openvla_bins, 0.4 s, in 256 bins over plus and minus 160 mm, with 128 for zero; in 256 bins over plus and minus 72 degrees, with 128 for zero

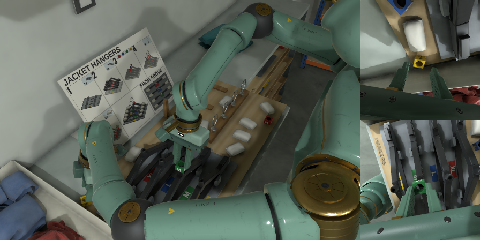R 6 112 823, -9 82 57, -84 -37 39, 24. L -264 202 867, -28 78 57, 41 63 -66, 42. Base. Camera 807, -1 -72 -69

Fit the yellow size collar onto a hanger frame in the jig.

127 134 134 128 128 128 0 121 144 142 128 128 128 98 128 128 128
